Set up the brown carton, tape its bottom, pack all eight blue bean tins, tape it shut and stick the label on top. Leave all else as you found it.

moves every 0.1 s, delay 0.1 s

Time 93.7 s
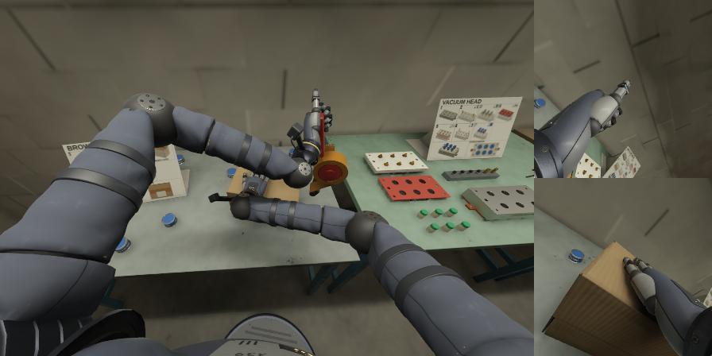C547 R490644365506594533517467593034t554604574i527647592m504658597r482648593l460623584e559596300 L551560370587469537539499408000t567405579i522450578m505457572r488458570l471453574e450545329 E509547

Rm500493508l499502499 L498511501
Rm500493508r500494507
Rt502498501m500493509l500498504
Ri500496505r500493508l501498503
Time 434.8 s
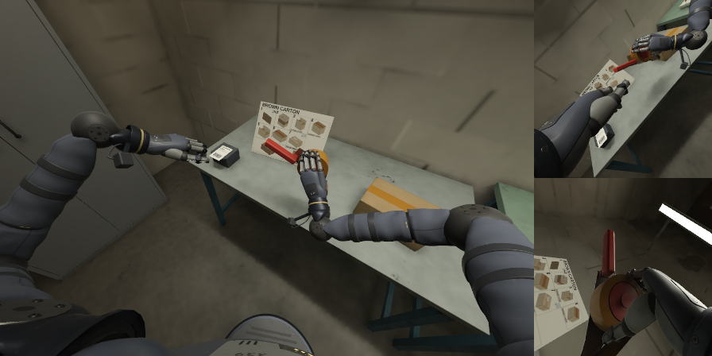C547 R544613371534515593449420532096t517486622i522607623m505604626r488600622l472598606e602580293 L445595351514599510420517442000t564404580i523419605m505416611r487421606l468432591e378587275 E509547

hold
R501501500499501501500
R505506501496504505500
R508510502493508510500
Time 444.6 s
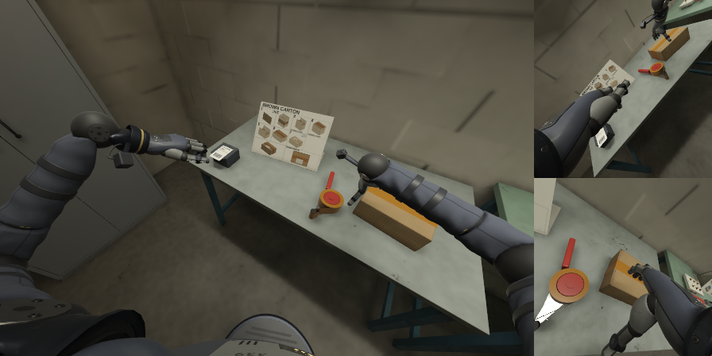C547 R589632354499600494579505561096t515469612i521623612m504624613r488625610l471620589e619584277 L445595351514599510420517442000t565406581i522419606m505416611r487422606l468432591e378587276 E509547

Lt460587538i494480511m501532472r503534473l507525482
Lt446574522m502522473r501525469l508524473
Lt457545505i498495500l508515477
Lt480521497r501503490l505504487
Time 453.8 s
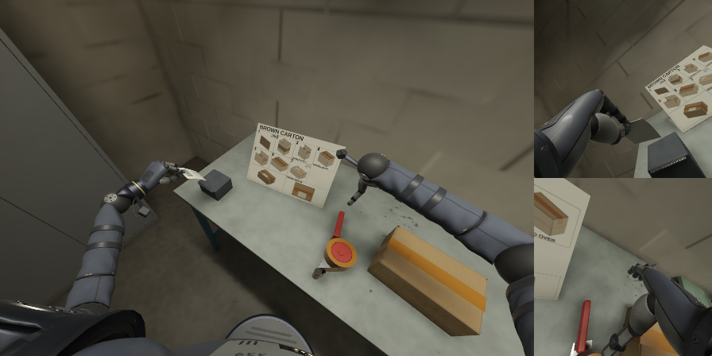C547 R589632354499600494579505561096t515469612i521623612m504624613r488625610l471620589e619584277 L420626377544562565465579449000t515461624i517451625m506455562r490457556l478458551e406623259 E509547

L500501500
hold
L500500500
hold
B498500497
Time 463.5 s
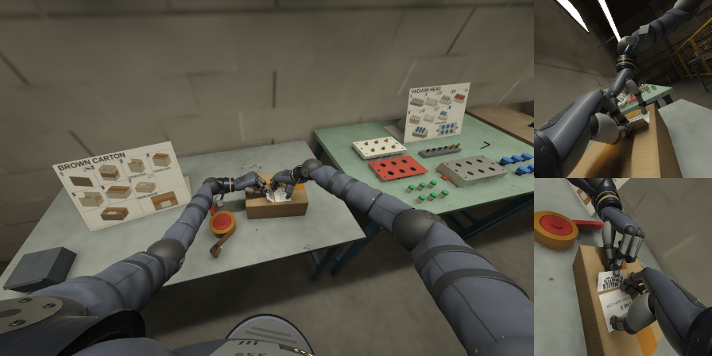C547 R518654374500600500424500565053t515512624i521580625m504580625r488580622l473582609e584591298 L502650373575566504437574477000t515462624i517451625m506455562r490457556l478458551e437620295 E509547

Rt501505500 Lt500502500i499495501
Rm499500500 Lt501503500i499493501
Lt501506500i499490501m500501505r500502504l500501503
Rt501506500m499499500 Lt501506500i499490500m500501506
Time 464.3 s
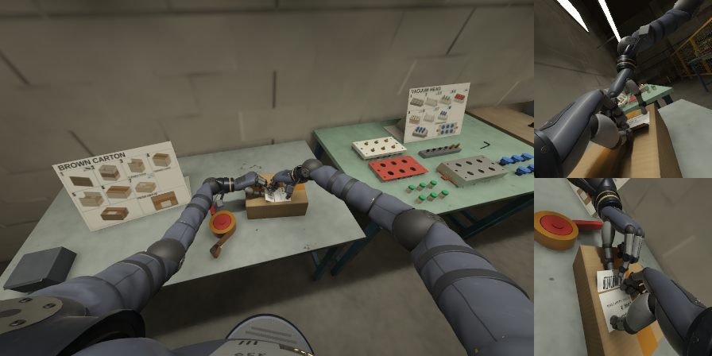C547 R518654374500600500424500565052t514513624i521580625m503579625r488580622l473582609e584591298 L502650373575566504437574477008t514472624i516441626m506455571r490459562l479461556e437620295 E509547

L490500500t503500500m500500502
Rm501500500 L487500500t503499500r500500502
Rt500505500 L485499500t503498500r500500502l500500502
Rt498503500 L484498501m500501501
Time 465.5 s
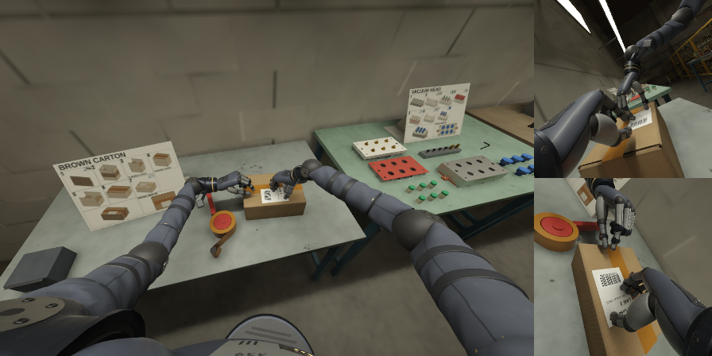C547 R517654374499600500424499565047t517518624i521580625m504579625r488580622l473582609e585591298 L485648372575566504437574477003t515466624i516440626m506457574r490460566l478461559e428619292 E509547

Rt493494500
Rt492493500
L501501501
R504507500t492492500 L498498500t500508500i499492500
R503503500t491492500 L493494500t500509500i499491500
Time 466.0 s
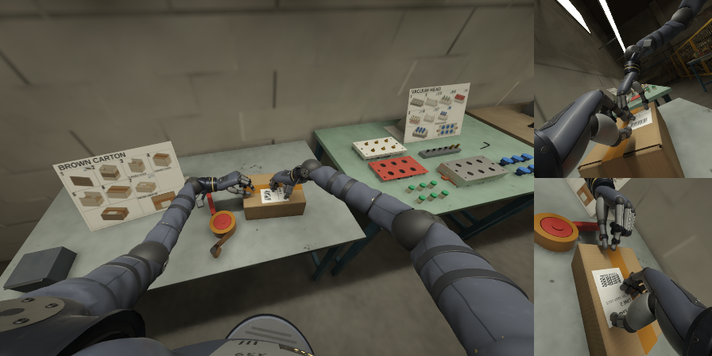C547 R517654374499600500424499565047t517517624i521580625m504579625r488580622l473582609e584591298 L486648372575566504437574477003t515466624i516440626m506457574r490460566l478461559e428619293 E509547

R499498500501499500500 L486488499500499500500
R492492500501498500500t496495500 L479481497500498500500
R482489499t501500500 L475474496
R473492497t505503500 L475470496
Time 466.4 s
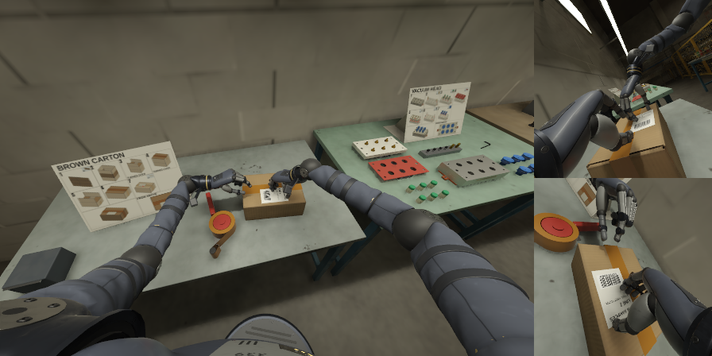C547 R515653373500600500423500564055t508510624i521580625m504579625r488580622l473582609e583591298 L479642371575566505437574476016t515475624i515432626m506457574r490460566l478461559e422620289 E509547

R475500497500499500500t506504500 L481475497
R485506499 L490486499
R495509500t502502500 L498495500
R499509500
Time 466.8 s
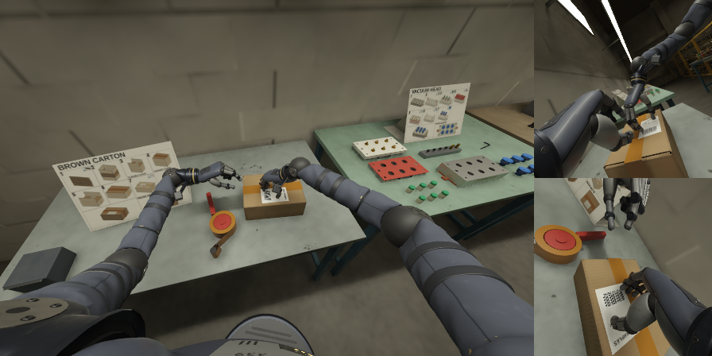C547 R507652373500600500422500563052t514513624i521580625m504579625r488580622l473582609e578591300 L472633370575566505437574476016t515475624i515431626m506457574r490460566l478461559e417618287 E509547

R500507499
R500504499
L499500500
Rt502501501
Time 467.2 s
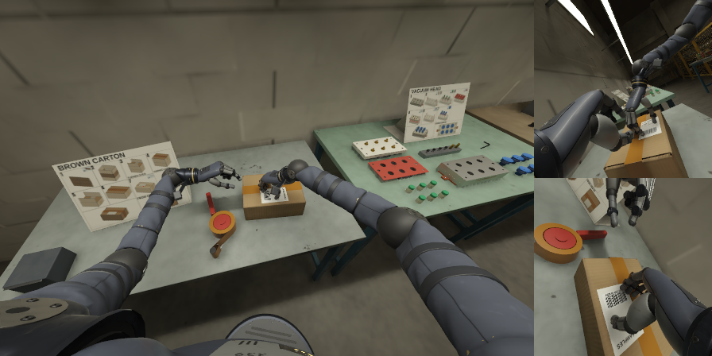C547 R506654373500600501422499563051t514514624i521580625m504579625r488580622l473582609e577592300 L472632370575566505437574476016t515475624i515431626m506457574r490460566l478461559e416618287 E509547

hold
Rt502502501
hold
R500502499t502502500
R500497499e505496501
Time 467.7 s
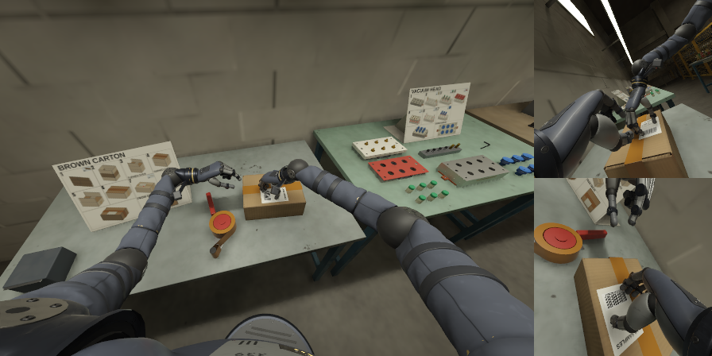C547 R506654373500600500422500563051t514514625i521580625m504579625r488580622l473582609e576592300 L471632370575566505437574476016t515475624i515431626m506457574r490460566l478461559e416618287 E509547

R502488499 Lt500506500i500494500
R506479500t501500500 L499498499
R515475498t499499500 L498495497
R527476495 L496493495
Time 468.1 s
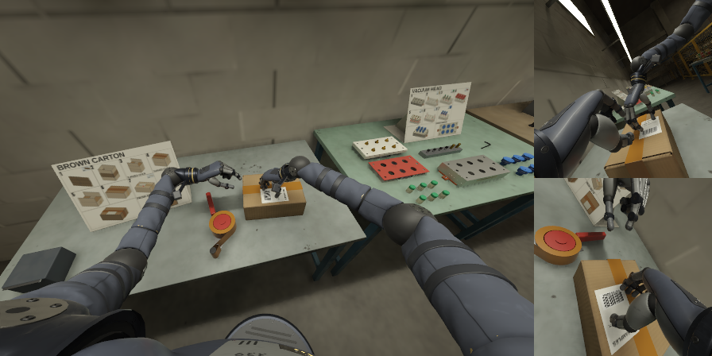C547 R507649372500600501422499563049t516515625i521580625m504579625r488580622l473582609e580589300 L471632369575566505437574476022t515479624i515427626m506457574r490460566l478461559e416618287 E509547

R537478495 L494491494
R542479494 L494489493
R543479494 L493489492
R544479494e533488486 L493489492
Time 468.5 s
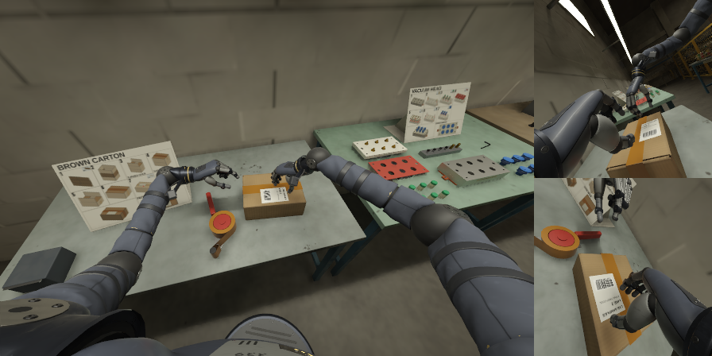C547 R521639370500600501422499563050t515515625i521580625m504579625r488580622l473582609e593585297 L469628367575566505437574476025t515481624i515426626m506457574r490460566l478461559e413618285 E509547

R544479494e532487485 L492489493
R544480494e529489484 L493488493
R543480494e527489483 L493489493
R544479495e525488483 L493489493
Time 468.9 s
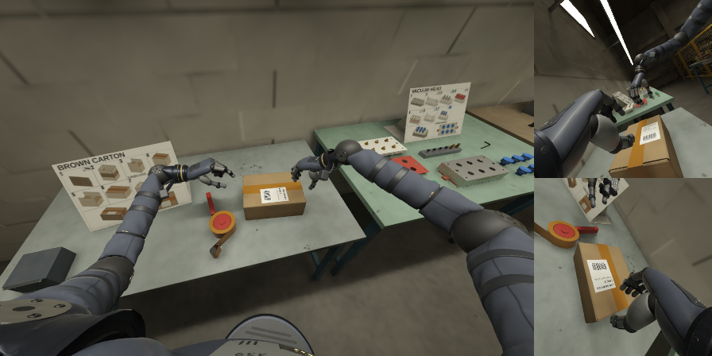C547 R540630368500600501422499563050t515514625i521580625m504579625r488580622l473582609e607580290 L466623364575566505437574476025t515481624i515426626m506457574r490460566l478461559e410618282 E509547

R539481495e521490485 L493490494
R530486496e515492488 L495492495e491497495
R518492497 L497495497
R507496499
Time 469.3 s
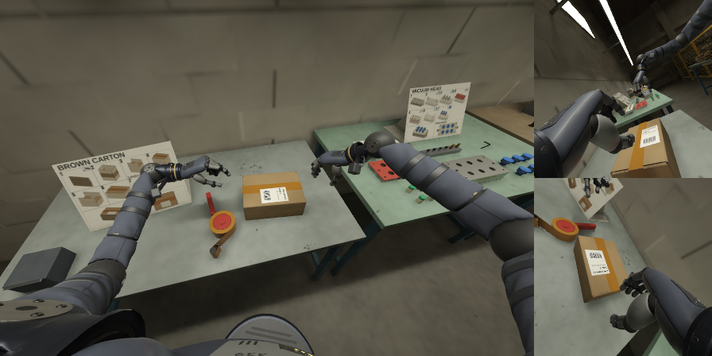C547 R556622366499600501422499563050t515514625i521580625m504579625r488580622l473582609e616576284 L463619362575566505437574476025t515481624i515425626m506457574r490460566l478461559e406617280 E509547

hold
L500500500
hold
hold
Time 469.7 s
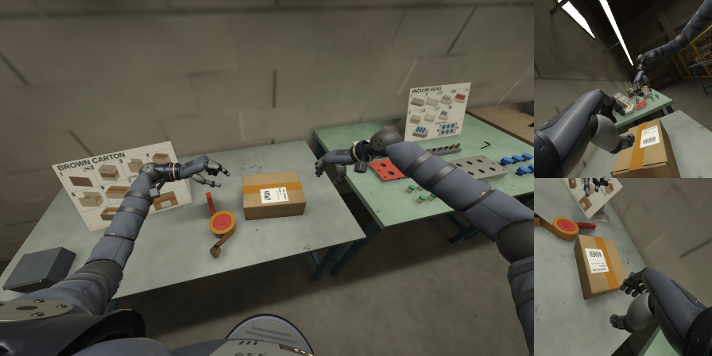C547 R558621365500600501422499563050t515514625i521580625m504579625r488580622l473582609e617576283 L463618361575566505437574476025t515481624i515425626m506457574r490460566l478461559e406616279 E509547

R490505502t500504500i500496500m500496500r500496500l500495500
R479510504t500512500i500488500m500488500r500488500l500488500
R466516506m500488500r500488500l500488500
R457520508t500504499i500498500m500499500r500495500l500495500
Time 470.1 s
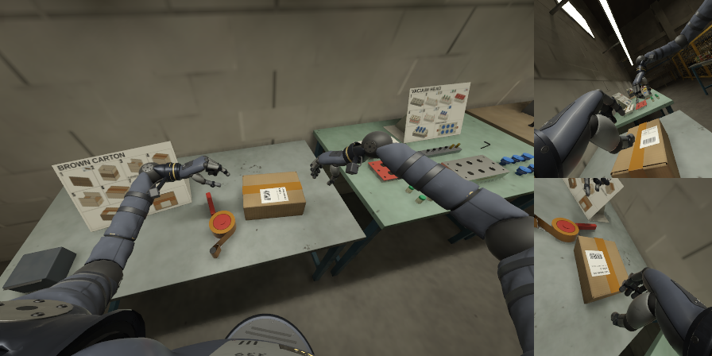C547 R552624367499600501422499563036t515521625i521572625m504572625r488572622l472574609e615577285 L463618361575566505437574476025t515481624i515425626m506457574r490460566l478461559e406616279 E509547

R452522509t501517495i500492498m500496498r500497500l500497500
R452521509t500503499i500498500m500499500e469509519
R452521508t501515496i500491498m500493499e467508518
R453521507t502522492i500487496m500492498e465509516
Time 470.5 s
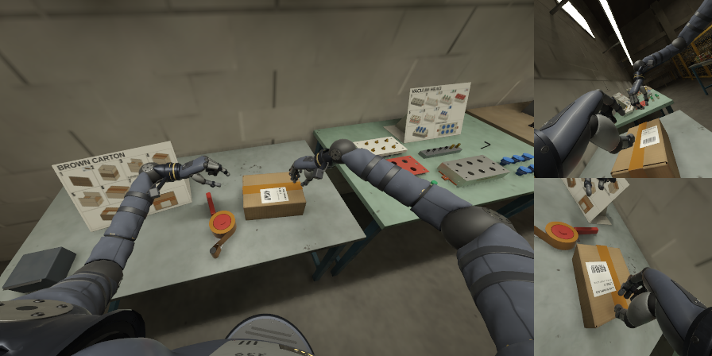C547 R532633370500600500422500563020t515532622i521566625m504567625r488568622l472569609e602581293 L463618361575566505437574476025t515481624i515426626m506457574r490460566l478461559e406616279 E509547

R456521506t500498501i500501500m500501500e465510513
R459520505t499486504i500506502m500503501e467510510
R464519502i500508503m500504502e471509508
R469518499
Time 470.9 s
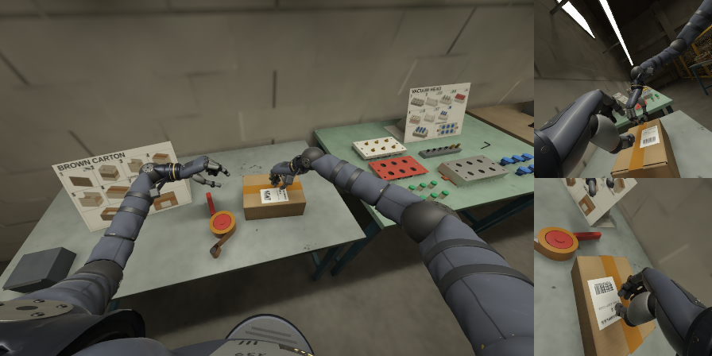C547 R513643373500600500422500563018t515532623i521565624m504566625r488567622l472569609e587585299 L463619361575566505437574476025t515481624i515425626m506457574r490460566l478461559e406616279 E509547

R474517498t500497501
R479517497
R488515498
R495514500
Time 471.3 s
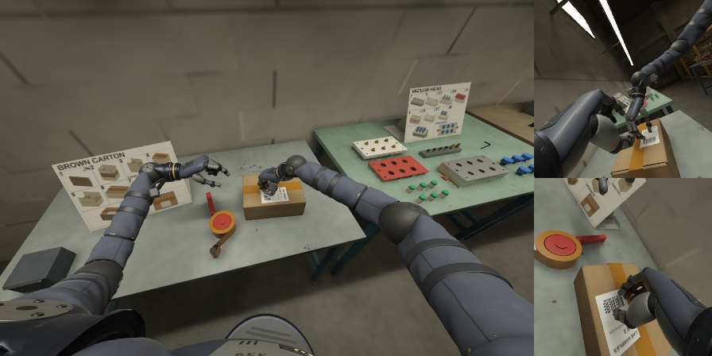C547 R503650372500600500422500563025t515527624i521566625m504566625r488567622l472569609e577589301 L463618361575566505437574476025t515481624i515425626m506457574r490460566l478461559e406616279 E509547

R498513500
R499512500
R501509500
R501509499500500500500
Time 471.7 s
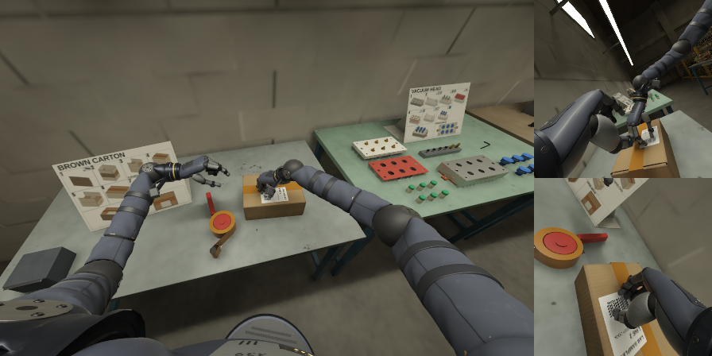C547 R502653373499600501422499563026t515526624i521566625m504566625r488567622l472569609e574591301 L463618362575566505437574476025t515481624i515425626m506457574r490460566l478461559e406616280 E509547

Rt500501500
hold
Rt501502500
hold
R501508500
R501503500
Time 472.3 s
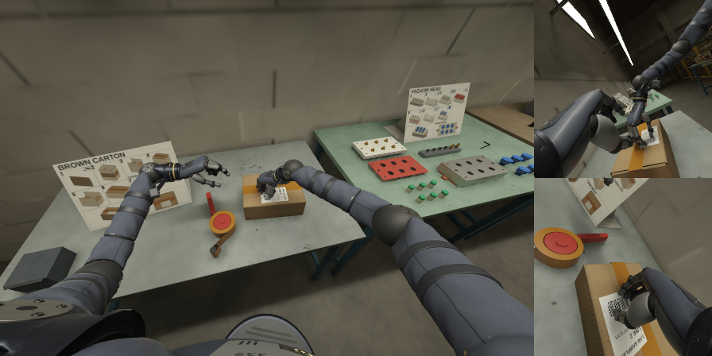C547 R502653373500600501422499563025t514526624i521566625m504566625r488567622l472569609e574591301 L463618362575566505437574476025t515481624i515425626m506457574r490460566l478461559e406616280 E509547

R502496500t501503501
R505485500t502502501
R510474499t501496500i500505500m500505500r500504500l500504500
R521472497t500486500i500513500m500513500r500511500l500513500e526486499
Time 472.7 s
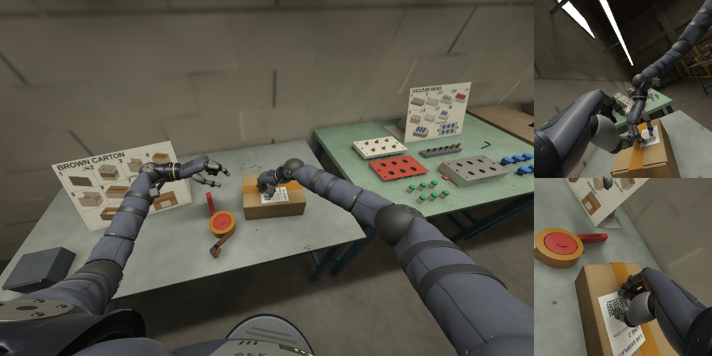C547 R503651372500600500422500563023t515528625i521566625m504566625r488567622l472569609e576590300 L463618361575566505437574476025t515481624i515425626m506457574r490460566l478461559e406616279 E509547

R533475495t499478500i500520500m500521500r500515500l499520500
R543476495t499474500i500525500m500523500r500521500l500520498
R546477495t500478499i500519500m500521500r500518500l501515496
R547477495i500512500r500516499l501510496
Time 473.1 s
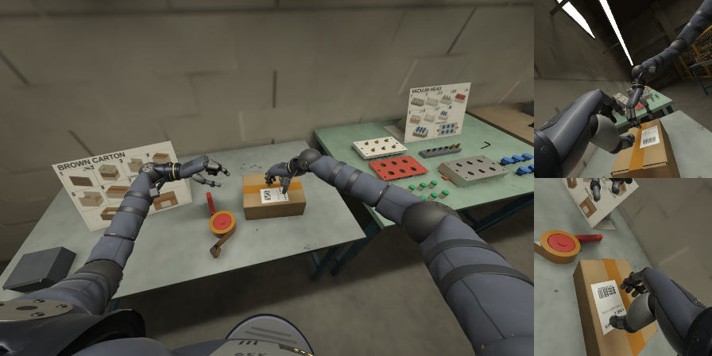C547 R515640371499600501422499563064t515508625i521587626m504587626r488583622l471590609e590585299 L463618361575566505437574476025t515481624i515425626m506457574r490460566l478461559e406616279 E509547

R547477494
R547477494t500498500r500505500e533486484
R547477494r500502500e531485483
R548477495e528486483
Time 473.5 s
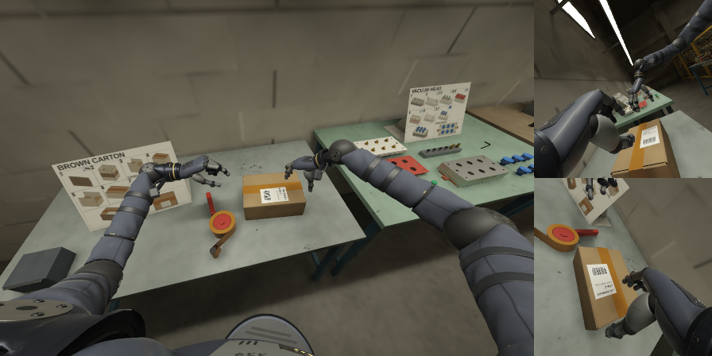C547 R536630368499600501422499563090t515494624i521599626m504600625r488599621l472599605e605580292 L463618361575566505437574476025t515481624i515425626m506457574r490460566l478461559e406616279 E509547

R546478495
R537482496
R526486497
R513493498
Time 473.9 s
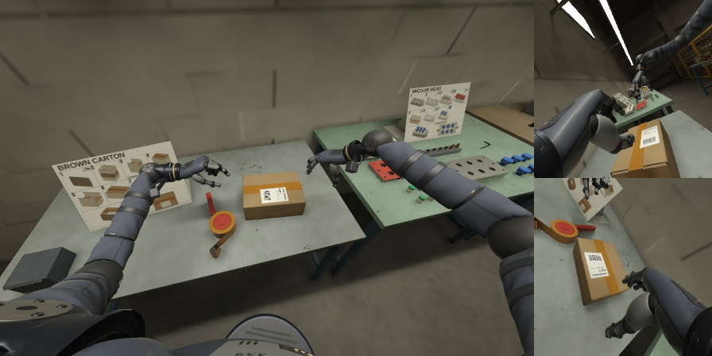C547 R554621366499600501422499563090t515494624i521599626m504600625r488600622l472599605e615576285 L463618361575566505437574476025t515481624i515425626m506457574r490460566l478461559e406616279 E509547

R504498500
hold
R500500500
R502500500
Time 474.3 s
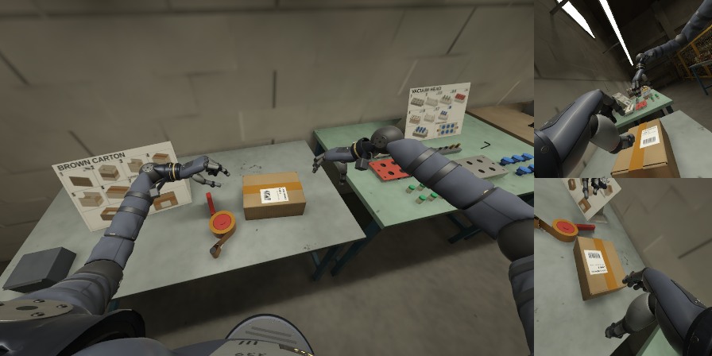C547 R558619366499600501422499563090t515494624i521599626m504600625r488600622l472599605e617575283 L463618361575566505437574476025t515481624i515425626m506457574r490460566l478461559e406616279 E509547

R510500504
R521500509
R534500515
R544500519
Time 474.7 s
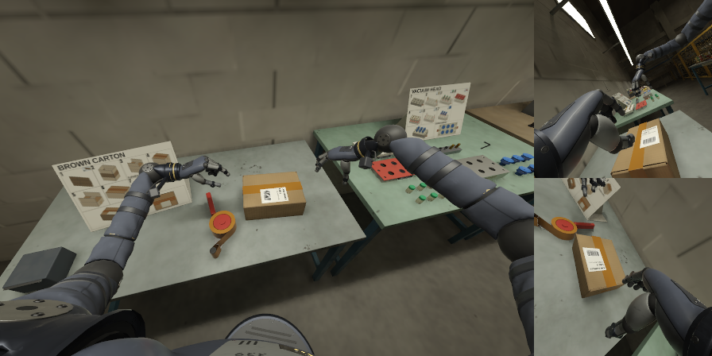C547 R563619368499600501422499563090t515494624i521599626m504600625r488600622l472599605e617575283 L463618361575566505437574476025t515481624i515425626m506457574r490460566l478461559e406616279 E509547

R548500520
R546500520
R538500516
R527500511
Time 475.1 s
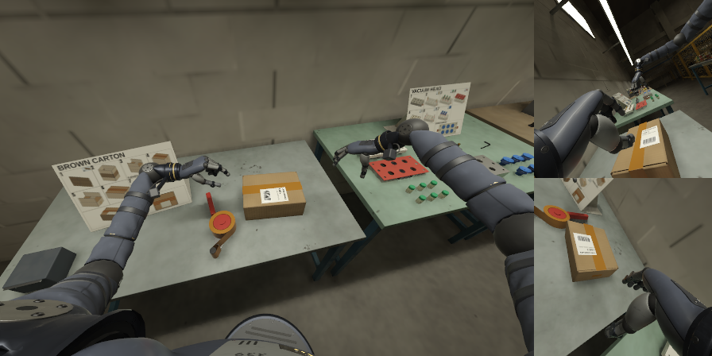C547 R582619376499600501422499563090t515494624i521599626m504600625r488600622l472599605e615574285 L463618361575566505437574476025t515481624i515425626m506457574r490460566l478461559e406616279 E509547

R514500506
hold
hold
hold
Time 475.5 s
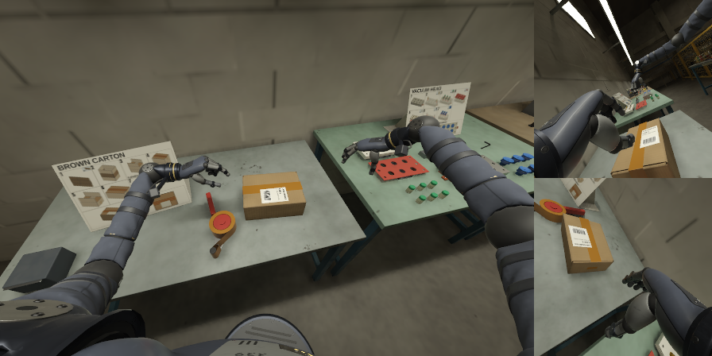C547 R589619379499600501422499563090t515494624i521599626m504600625r488600622l472599605e614573287 L463619361575566505437574476025t515481624i515425626m506457574r490460566l478461559e406616279 E509547

Li500499500m500500501
Lt500507501i501491501m499499511r500501505l501501501
Lt500518501i501481501m498490532r499498527l502503513
Lt500526500i502474499m497462547r496472551l499491538
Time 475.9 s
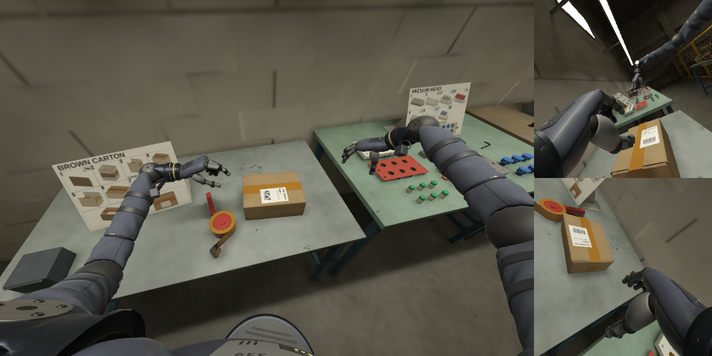C547 R589619379499600501422499563090t515494624i521599626m504600625r488600622l472599605e614573287 L463618361575566505437574476031t515485625i515420627m506457581r490461569l479461560e406616279 E509547

Lt500524498i505480498m498441538r497440549l493459547
Li505488497m500448517r499442527l491438530
Lm501473502r501460504l494446505
Lm500490499r501483498l498471493
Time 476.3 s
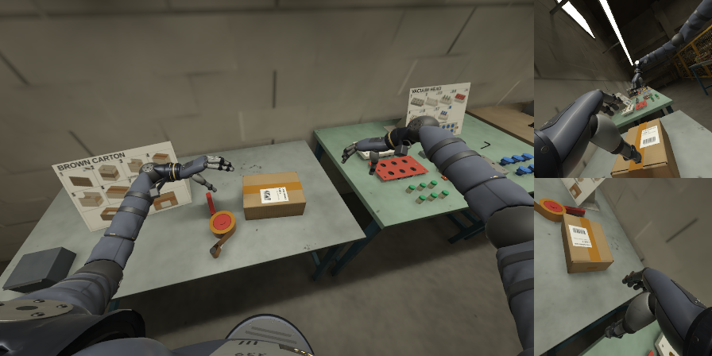C547 R589619379499600501422499563090t515494624i521599626m504600625r488600622l472599605e614573287 L463618361575566505437574476096t515511623i520396625m504399626r487405623l472414609e406616279 E509547

Ll501489495
Rt500501500i500501500r500499500l500499500 L500500500500499500500t500498501i500501501m500501500r500499500l501499499
R498501501500501501500t500509500i500492500m500491500r500491500l500492503 L500503501497496501500t500487501i500514501m500511500r500510500l501508504
R495504502499504501500t500512500i500489500m500488500r500488500l500489504 L501507504493490502500t500484501i500517501m500512500r500511500l500510505
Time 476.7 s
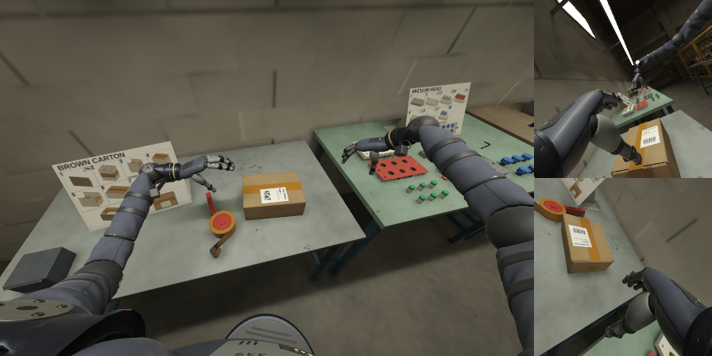C547 R589619379499600501422499563090t515495624i521599626m504599625r488599622l473597606e614573287 L463619361575566506437574475096t515511623i521395624m504395625r488395622l472399604e406616279 E509547

R491507502498507502500t500511500m500488500r500488500l500487502e500500500 L502510506491486503500t500488500i500513500m500512500r500511500l500511504
R488508503498508503500t500511500i500491500m500488500r500488500l499490500 L502511506490485504500i500511500m500512500r500511500l500511502
R487509504498509503500t500511500i500490500m500488500r500488500 L502511506490485504500i500513500m500512500r500511500l500511501
R485512504498511503500t500510500i500490500m500488500r500488500l500491499 L503511506490485504500t500498498i500513500m500512500r500511500l500512500
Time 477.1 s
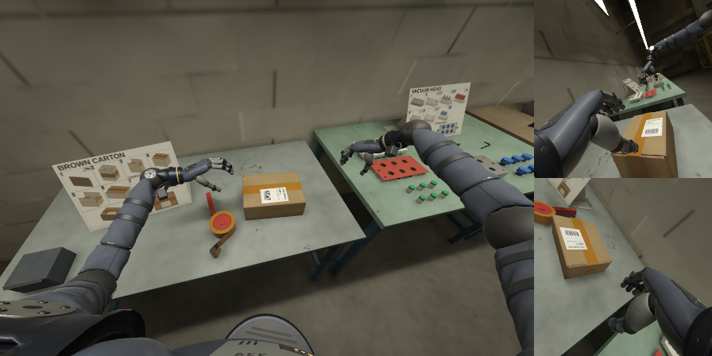C547 R585622380496600498429498571060t515510625i521585626m504583626r488583622l473580610e613573288 L464623364570571510441565453067t515496625i521415625m504412625r488411622l473415609e404618274 E509547

R484513504498512504500t500510500i500490500m500488500r500488500l500489500 L503511507490486503500t500489500i500512500m500512500r500512500l500512500
R484514504498512504500t500510500i500487500m500488500r500488500l500488500 L503511507490486503500t500487500i500512500m500512500r500512500l500512500
R484513504497512504500t500510500i500486500m500492500r500495500l500495500 L502511507490485504500t500488500i500511500m500512500r500512500l500510500
R484512504497512504500t500510500i500492500m500494500r500495500l500497500 L502510506490485504500t500489500i500505500m500511500r500513500l500505500
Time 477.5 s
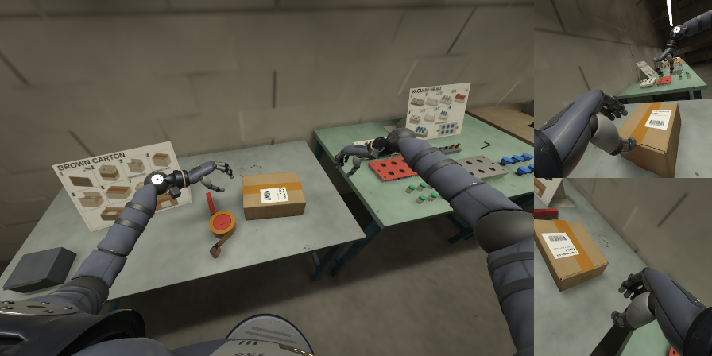C547 R578628382490599496443498582032t515522625i521571626m504568626r488568622l472568609e612577288 L464628367564576513450554432041t515486624i521431625m504427625r488425622l472429609e401617271 E509547

R483513504498512503500t500504500i500495500r500497500 L502510506490485504500t500489500i500504500m500505500r500506500l500503500
R484514504498512503500t500500499i500497499m500499499 L503511506490485504500t500489500m500504500r500505500
R484513504498512504500t500504499i500496499m500497499 L503511507490485503500t501496499i500504499m500503499
R484513504498512504500t500502500i500500499m500499500 L503510507490485503500t502485495i500510497m500506498
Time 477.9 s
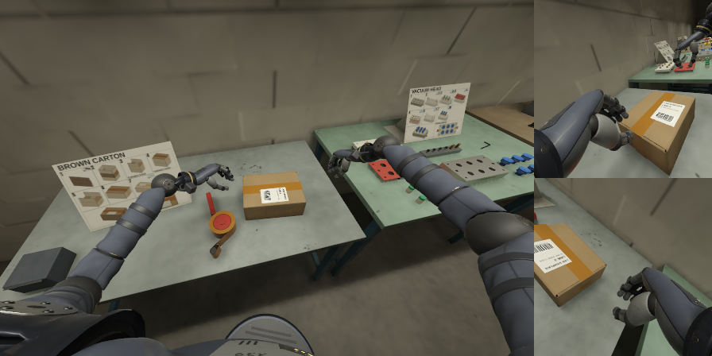C547 R571633384484598494459498591021t515528624i521563626m504564625r488564622l472566609e610579289 L465633370556582515464539415022t515473624i521437625m504436625r488435622l472434609e399615271 E509547

R484513504497512504500i500501500 L503510508490485504500t500497500i500501500m500501500
R484513504497512504500 L503511507490486504500t501489497i500504499m500502499
R484513505498512503500 L502511507490485504500t499505503i500494502m500497501
R483513504498512503500e492502505 L502511508490485504500t499504502
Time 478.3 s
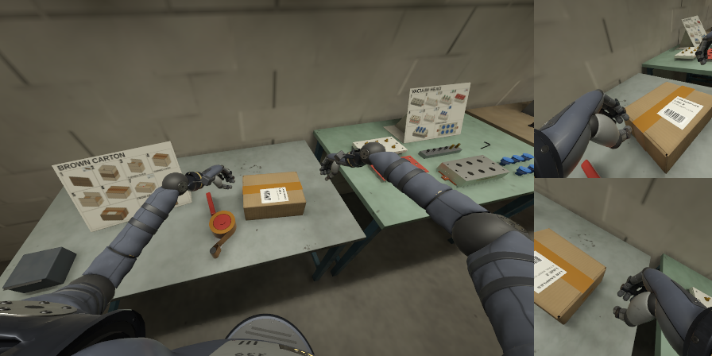C547 R564639386477597494476500597019t515530624i521563625m504563625r488564622l472566609e606582290 L466638373549586513482524405009t516464622i521442624m504439624r488436622l472434609e404618272 E509547

R484512504497512504500 L502510508490485504500t499506502m500498501
R484512504497512504500 L503511507490485504500
R485513504498511503500 L503511508490485504500
R486511503498510503500 L503511508490485504500
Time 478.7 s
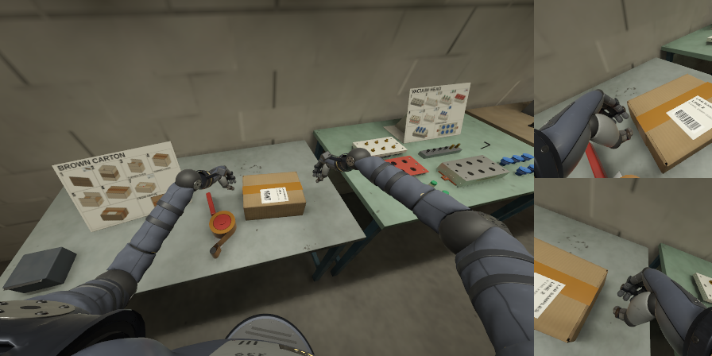C547 R556645387470595495494503600019t515530624i521563625m504563625r488564622l472566609e602584292 L467643376541591510504509400018t515470624i521437626m504437625r488436622l472434609e413622276 E509547

R489509502498508503500 L502511508490486504500
R491507502499507502500 L502511507490486504500
R494505502499505501500 L502508505493489503500
hold
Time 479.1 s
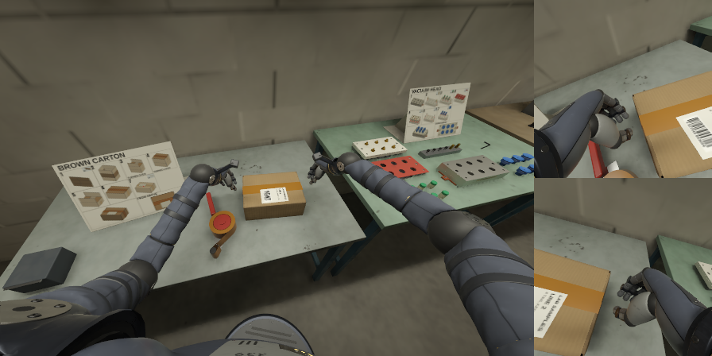C547 R552648389466594496505506600019t515530624i521563625m504563625r488564622l472566609e598586293 L468648380535594504525495403018t515470624i521437626m504437625r488436622l472434609e423623282 E509547

hold
L500499500500500500500
hold
R499504500 L500505500
